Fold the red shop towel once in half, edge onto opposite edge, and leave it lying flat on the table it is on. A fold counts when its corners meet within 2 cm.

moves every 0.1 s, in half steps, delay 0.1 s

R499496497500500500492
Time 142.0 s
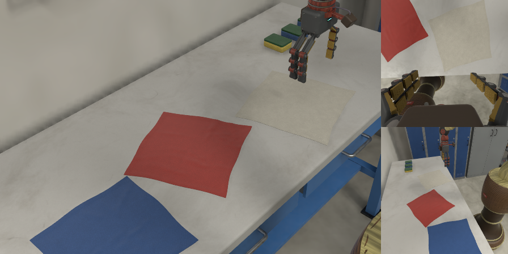C540 R570662496500600499574500568132e589537409

R469504494500510500500
R423518490502526501484
R387526485502536501500
R375522486500540500479
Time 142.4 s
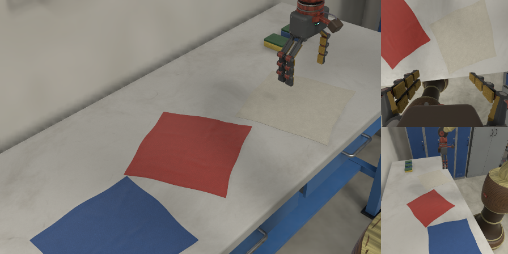C540 R560665495500600500581500558125e586538410

R375518486500542500500
R381520484502544501486
R382522483501544503500
R380524482501544503485
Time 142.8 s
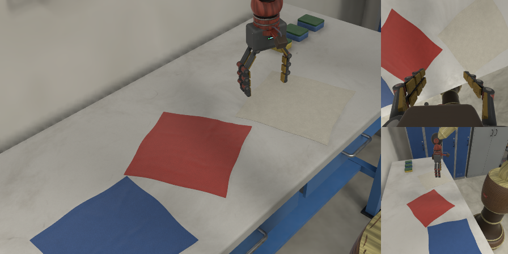C540 R534670493501600500595499530101e574543413

R380526482501544503500
R380528477501544503484
R381528475501544503500
R384528475501546503485
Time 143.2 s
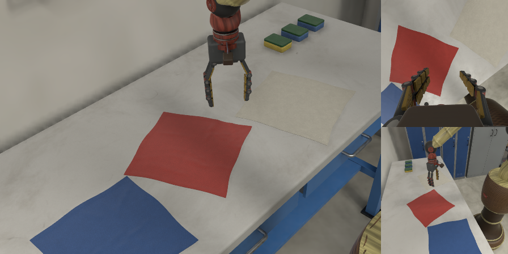C540 R505677489501600500600499495079e557552416

R384530475501546503500
R385530473501546503486
R386530471501546503500
R389530469501546503487
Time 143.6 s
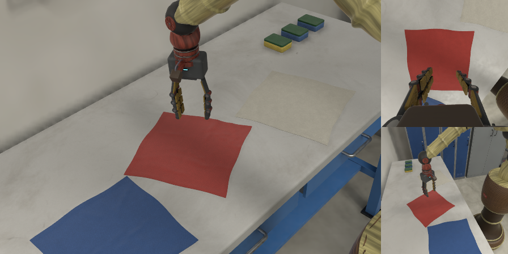C540 R484683484501600500594499466063e546559417

R394530469501544503500
R399528467501540503488
R406526468500538504500
R411524471500538504490
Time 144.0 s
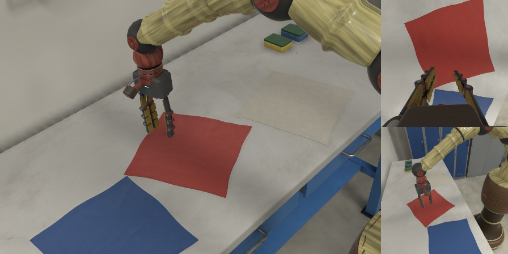C540 R461690478502600500579499439047e533571416

R418524471501536503500
R421522473501532503500
R444514478501522503500
R478504490501510503500
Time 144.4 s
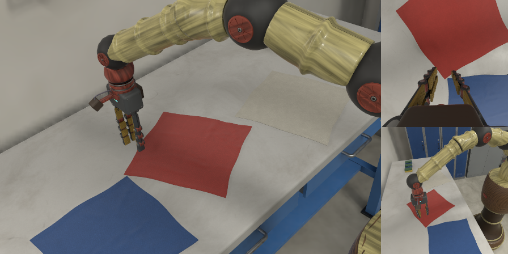C540 R442696472501600500561499420040e520584414

R501496498
hold
R504496500
hold
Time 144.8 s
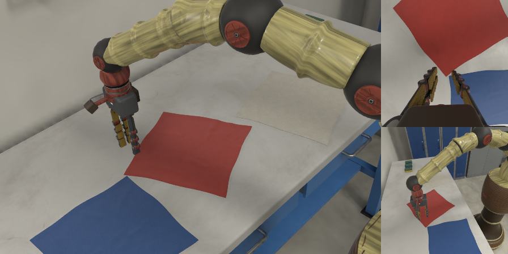C540 R442696472500600500560500420040e520584414

hold
R503494499
R504492500
hold
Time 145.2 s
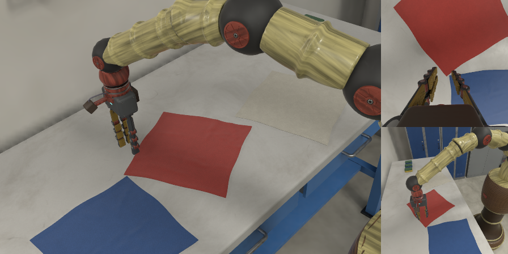C540 R442696472500600500560500420040e520584414

hold
hold
R502516505
R500538512500498500500
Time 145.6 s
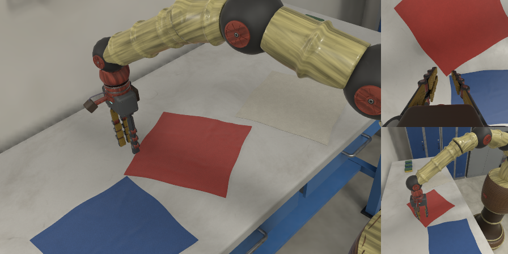C540 R442696472500600500560500420040e520584414

R502552513
R501550510500498500500
R503548504
R504546500502498501500
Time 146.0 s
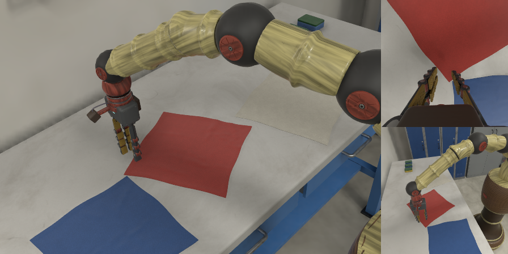C540 R441707475501600500561499421040e518591417

R503538499
R503530499
hold
R505506498
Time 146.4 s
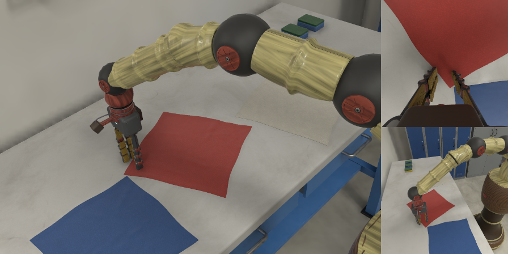C540 R441714475500600500562500421040e517597418

hold
hold
R507504495500500500493
R510504494500500500490
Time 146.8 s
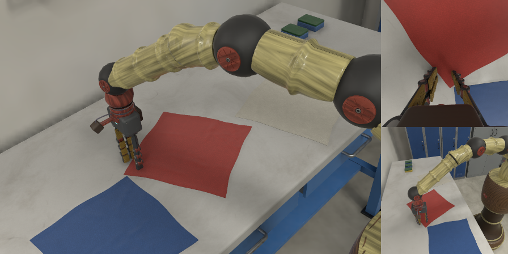C540 R441714475500600500561500421040e517597418

R511504492500500500490
R512504491
R512506491
R512506491498500499490
